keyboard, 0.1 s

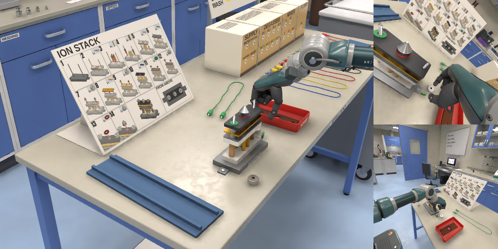R 215 555 1025, -1 100 0, -84 -1 54, 12, tips 15 28 125, 15 65 126, 6 43 74, -10 40 66, -21 39 59. Base. Camera 636, 0 50 87, 100 0 0

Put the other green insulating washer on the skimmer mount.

> f4
